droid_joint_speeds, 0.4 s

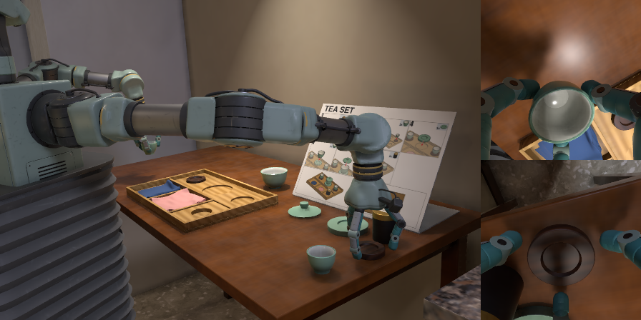R joints 99 85 -117 56 -106 89 13, 324 -743 22, 0 -1 -100, -36 93 -1, 83, tips 0 -49 147, 43 25 146, -43 25 146. L joints 106 27 -111 83 -103 83 7, 600 135 129, 16 -7 -99, 90 -40 17, 47, tips 0 30 146, 27 -16 146, -29 -16 147. Torso joints 305. Base. Camera -536 -987 442, 82 52 -24, 52 -85 -7

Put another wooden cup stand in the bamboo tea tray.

[-0.02, 0.00, 0.00, 0.00, 0.02, -0.02, 0.01, 0.42, 0.000, 0.005, 0.000, -0.005, -0.003, 0.000, 0.006, -0.004, 0.000, 0.00, 0.00, 0.00, 0.00, 0.00, 0.00, 0.00, 0.77, 0.000, 0.000, 0.000, 0.000, 0.000, 0.000, 0.000, 0.000, 0.000, 0.000, 0.000, 0.000, 0.000]
